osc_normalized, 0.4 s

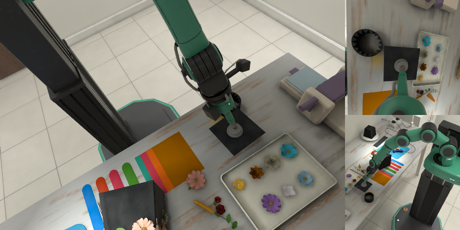R 268 -503 50, 20 -27 -94, 18 -93 30, 0. Camera 51 -696 617, 14 53 -84, 85 -49 -17

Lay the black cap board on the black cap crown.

[0.010, 0.021, 0.079, -0.004, -0.004, 0.006, 1.00]
